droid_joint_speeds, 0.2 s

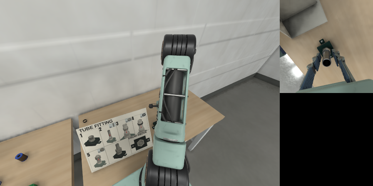R joints 36 39 -3 120 6 21 -121, 353 -258 81, 1 0 -100, 97 -23 1, 46. Torso joints 444. Base. Camera -5 97 789, 67 -34 -66, -45 -89 0

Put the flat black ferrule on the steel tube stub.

[0.01, -0.02, 0.00, 0.01, 0.00, 0.01, 0.00, 0.67, 0.001, 0.000, 0.000, 0.00]
